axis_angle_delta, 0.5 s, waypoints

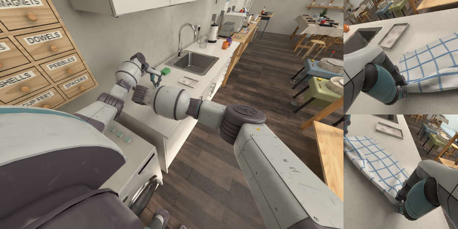R 531 422 950, 5 14 -99, 92 -39 -1, 0, tips 22 45 153, 30 62 155, 7 59 152. L 767 627 950, -1 0 -100, -83 56 1, 0, tips 22 -46 154, 31 -62 155, 7 -58 153. Head 33 49. Camera 109 44 1534, 55 36 -75, 54 -84 0

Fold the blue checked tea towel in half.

right position: -0.4 0.4 -0.6; rotation: 0.69 -0.72 -0.03 0.2; gripper: 1.5; thumb: 0.0 -0.5 0.0; index: 0.0 1.5 0.0; middle: -0.1 1.7 0.2
left position: -0.4 0.4 -0.6; rotation: 0.97 -0.23 -0.07 0.6; gripper: 1.6; thumb: 0.0 0.6 -0.1; index: -0.2 -1.6 0.0; middle: -0.1 -1.8 0.2
